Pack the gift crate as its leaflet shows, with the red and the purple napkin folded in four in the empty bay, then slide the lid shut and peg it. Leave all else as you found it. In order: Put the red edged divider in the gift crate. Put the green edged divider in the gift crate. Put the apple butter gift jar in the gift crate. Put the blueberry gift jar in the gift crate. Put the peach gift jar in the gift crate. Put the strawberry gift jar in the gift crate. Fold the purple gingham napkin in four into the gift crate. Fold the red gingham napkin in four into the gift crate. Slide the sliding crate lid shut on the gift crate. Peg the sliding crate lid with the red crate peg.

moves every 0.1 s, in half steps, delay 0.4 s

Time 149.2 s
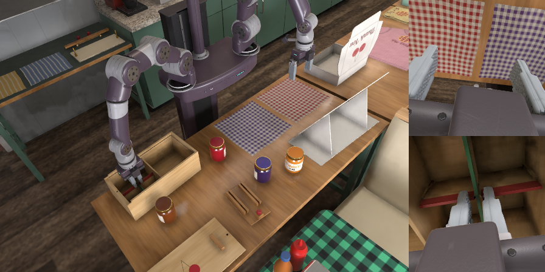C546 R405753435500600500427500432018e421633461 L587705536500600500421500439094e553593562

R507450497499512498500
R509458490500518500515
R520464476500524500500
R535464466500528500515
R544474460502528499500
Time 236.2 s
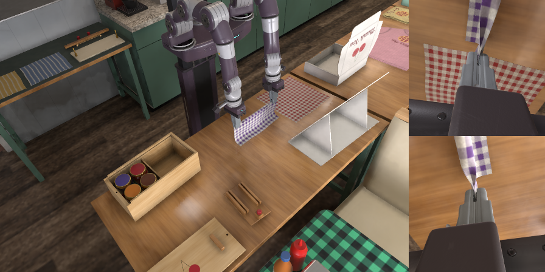C546 R512750505507599491563488423002e497626525 L560750544508599490437512577002e548629575

R483524520490500491500 L481524527490500491500
R483522520490500491500 L481524527490498491500
R484520520490500491500 L485522526490500491500
R487518521491500493500 L489520524492500492500
R485518521491500493500e492530512 L486520523492500492500e487506486
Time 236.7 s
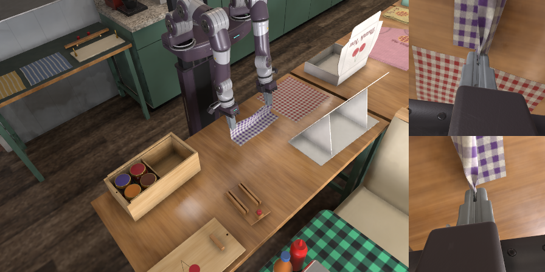C546 R508757510515597481562476425002e497633525 L556757549515597481438524575002e540639591

R483518522490500491500 L484520524490500491500e483510485
R481516523490500491500 L478520525488500492500
R479516526488500492500 L478520525486500493500
R478518525487500490500 L478520525488500492500
R481516523489500489500 L479516522488500492500
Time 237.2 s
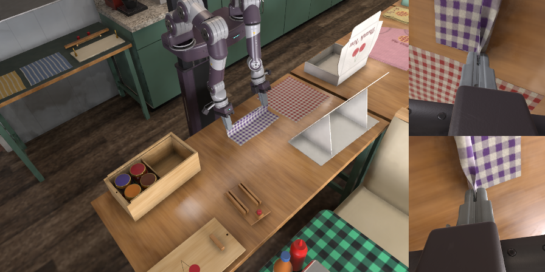C546 R504763516522594473559465428002e495641526 L552763555523594474441535573002e535644594

R483514520491500493500 L483512520491500493500e474518489
R487508514491500495500 L487508516493500494500
R491504510 L493504509495500498500
hold
hold
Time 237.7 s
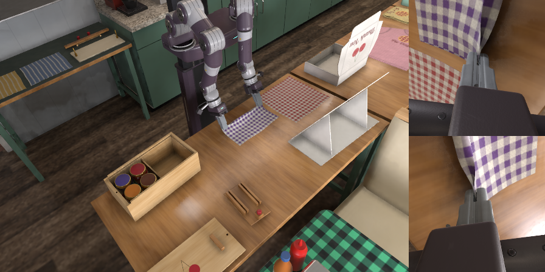C546 R498768522530588464556453432002e492652526 L546768561530588464444547568002e528649593

R501500502
hold
L499498503
hold
R497496503500500500519 L497498503499500498519
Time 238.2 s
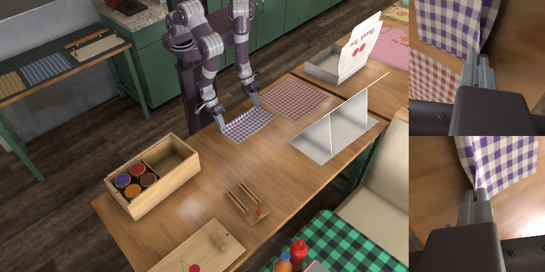C546 R497769523531587461555450433002e491654526 L545769563532587461445550567002e527651594

R495494509 L495496509e492496490
R489492515500500500525 L487492516500500500528
R481492523 L480492526503500503500
R479490526503500503506 L479490526504500505506
R484486520508500508500 L483488520507500506500
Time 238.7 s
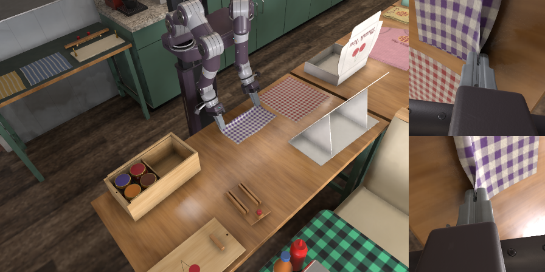C546 R497769523531587461555450433005e491654526 L544769563532586461445550567002e526651594

R488480514514500512505 L488484514513500510505
R494474511520500516500 L492474508520500516500
R497468508523500519500 L496468506523500519500
R499466507520500517500 L498466505521500519500
R499468507517500515504 L498468505518500516504
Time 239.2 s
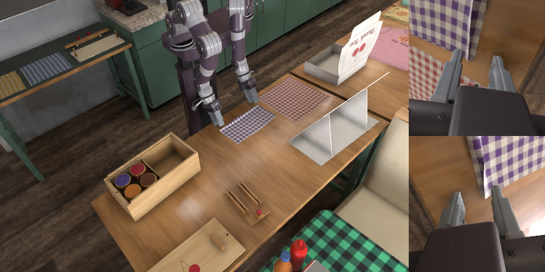C546 R492766529528589465557455431041e490650526 L539766568529589465443545569041e524645594

R501470502516500513500 L501470502516500513500
R503472497516500513500 L504472498515500511500
R506472493514500512500 L509474496514500512500
R510472487511500511500 L512474493513500510500
R512474486510500509500 L512474488512500508500
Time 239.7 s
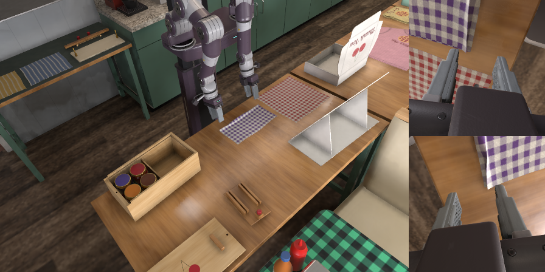C546 R491758530514597482562477425045e492633527 L539758569514597482438523575045e531632590

R513476484510500509504 L513474484510500509504
R514478481509500507500 L516476480508500508500
R513480486506500504500 L515482483506500504500
R506488493503500503497 L508492492503500501497
R502496499
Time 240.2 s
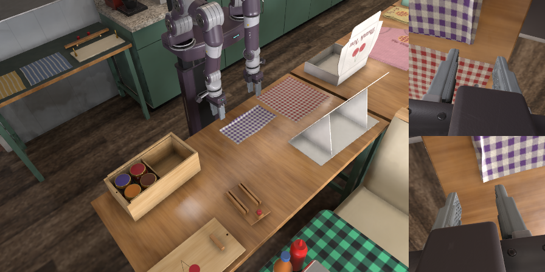C546 R494751527504600494563492423045e493623528 L541751567505600494436507577045e538624580

L499498503
L499498503500500500500
hold
hold
hold
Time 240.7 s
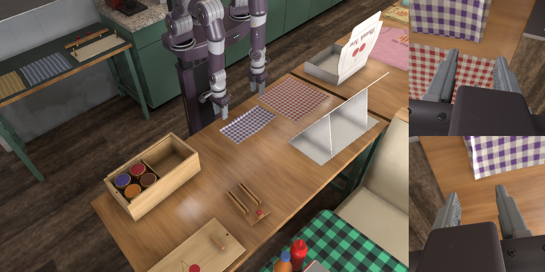C546 R496748524501600498564498423046e493621528 L544748564502600498436503577046e541621575

Le499502507
Le499502509
Le499502509
Le499502509
Le498502512
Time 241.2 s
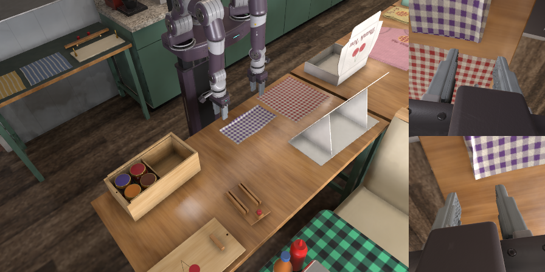C546 R496748524501600498564498423046e493621528 L544748564502600498436502577046e541621575

Le497504514
Le497504519
Le496506528
R504496498 L504496498e499504529
R512488488501500502500 L512488488503500501500
R516482482503500503500 L518482481505500502500
R515488485 L515490485503500503500e507504536
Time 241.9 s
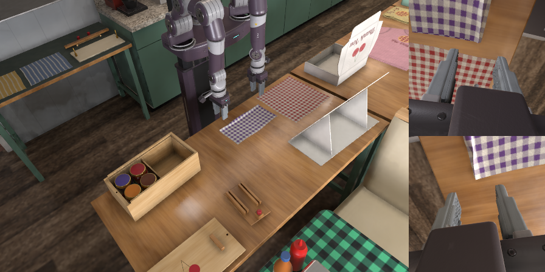C546 R496748524501600498564498423046e493621528 L544748564502600498436502577046e541621575

R508492492 L511496489e498512553
R502494499e506496493 L506494493e495512556
Le494510542
Le494510533
Le493512531
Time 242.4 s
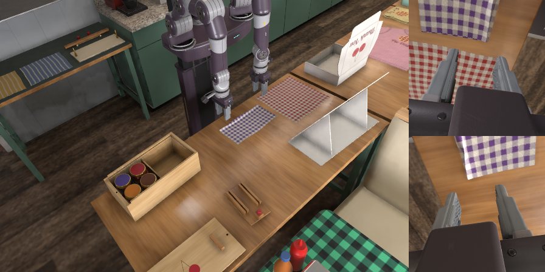C546 R499746520500600500564500423046e494619529 L547746559501600497436503577046e544619572

Le494512533
Le494512533
Le492510534
Le494512533
Le494512533
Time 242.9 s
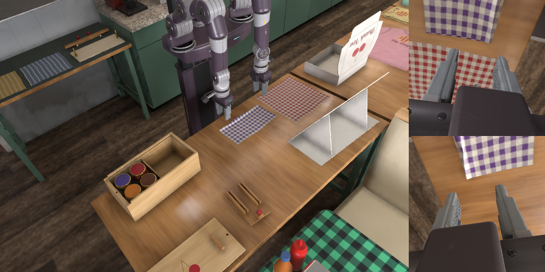C546 R499745520500600500564500423046e495618527 L547745560501600496436503577046e544619573

Le494512533
Le494512533
Le500500489
Re497500503 Le502498480
L501502502497500499500e498506512
L503502501495502498500
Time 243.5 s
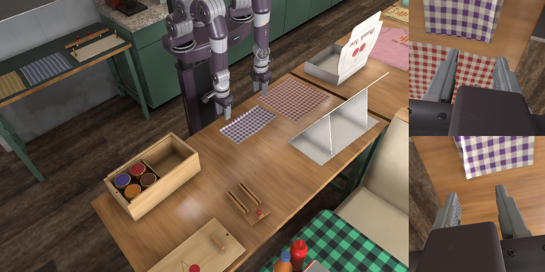C546 R499745520500600500564500423046e495618527 L547745560501600496436503577046e544619573

L503500497495506498500
L509502485496512495500
L514504477497518493500
L515506468498524490500
L518508464497528488500e494514490
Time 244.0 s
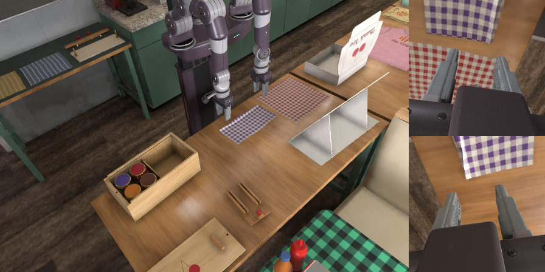C546 R499745520500600500564500423046e495618527 L547745559501600497437504578046e544620573

L519508462498532486500e490520498
L518506460500536485500e492520490
L517506458503538486500e493522488
L514508457505542487500e488528498
L509510459510544487500e490528496
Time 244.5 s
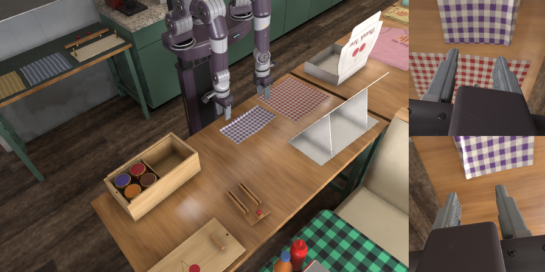C546 R499745520500600500564500423046e495618527 L552748551509599493456510589046e543623570

L503508462511546491500e488530498
L496510465513546495500
L491510467514546496500e490530496
L483512470513548501500
L478510473511548506500e491530499
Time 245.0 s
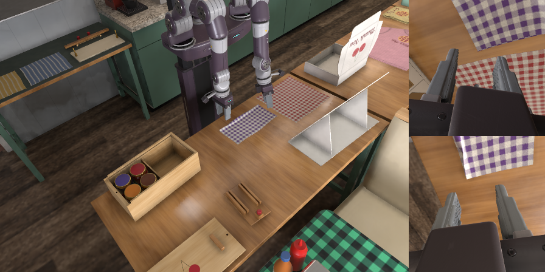C546 R499745520500600500564500423046e495618527 L555751539518598493495508600046e541629567

L472510475510546509500
L468508476508544510500
L465508478506540510500
L465508480505536513500
L469506483503534512500
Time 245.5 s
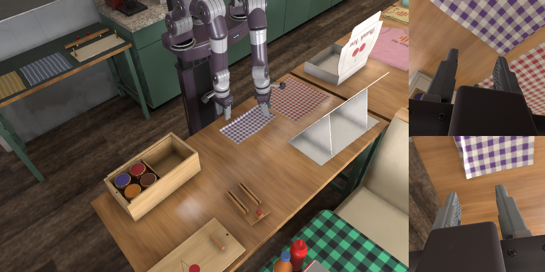C546 R499745520500600500564500423046e495618527 L551754530515599498538496592046e538637565

L472502486500530511500
L476500489500522511500
L482500493499516509500
L488500496500510504500
L496500500499504503500
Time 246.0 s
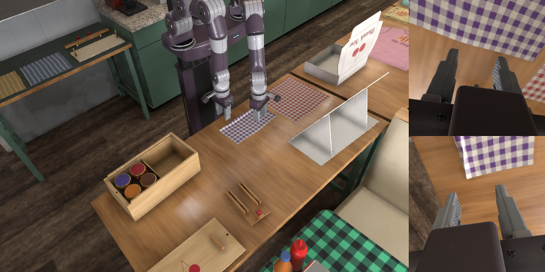C546 R499745520500600500564500423046e495618527 L542756524505600500569496573046e536642563

hold
hold
hold
hold
R498498505500506500500 L499498503
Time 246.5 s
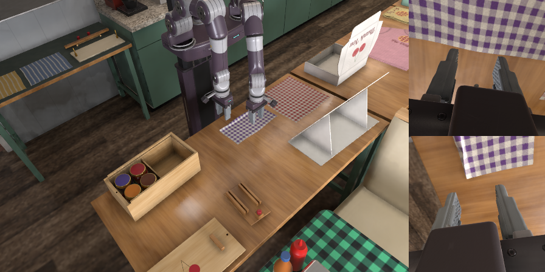C546 R499745520500600500564500423046e495618527 L538757522500600500576500565046e535643563

R497500508500514500500
R498500510499522498500 L501502502
R497500514499528498500 L501504502
R498500516501532497500 L500504504
R498502516500532496500 L500502504
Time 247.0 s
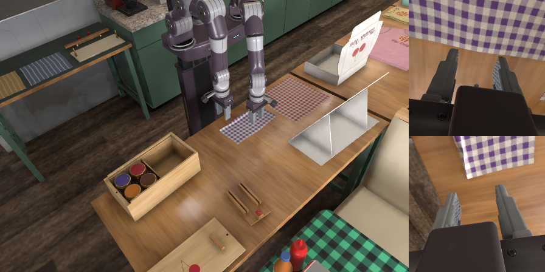C546 R499745521500600500560500420046e495618527 L538757522500600500576500565046e535643563

R500502515500532496500 L499502503501500502500
R503502516500530496500e484508529 L499504503
R505502517501530497500 L501504502
R507504517501530497500 L503504501
R507504517501532497500 L501504502
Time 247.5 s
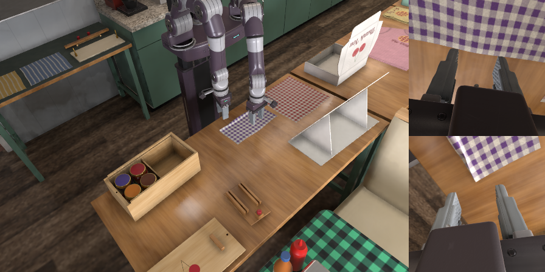C546 R498746524502600499533498406046e490620535 L538759522499600501576500565046e536644563

R507504517501532497500 L499504503502500499500
R511506515499532498500 L499502503
R513508514499532498500 L499502503500500500503
R513506514501530497500 L499504503
R513506514501530497500 L499504503501500502495
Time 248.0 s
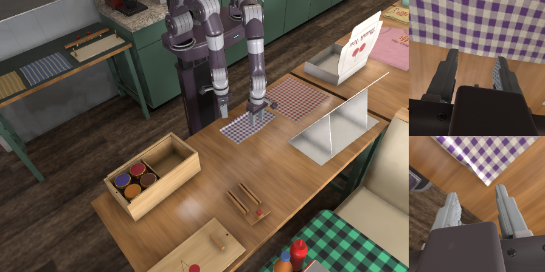C546 R500748528504600499503499400046e490622540 L538760522499600501576500565046e536646562

R513508516499532498500 L499502503
R515508515499532498500 L501502502
R517508515501530497500 L501502502500500500505
R518510516500530496503 L502502504
R520514517498532496500 L502504504
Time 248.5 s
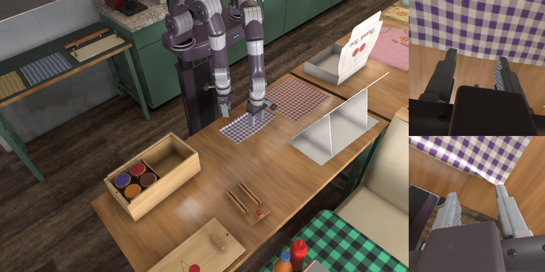C546 R504751531505600497473499404046e492625543 L538761522499600502576500565049e536648562

R526518520499532498495 L499504503
R533524521499532498500 L499504503
R539532525499530498500 L501504502501500502500
R542536528499528498500 L501504502
R542534528499528498500 L499504503
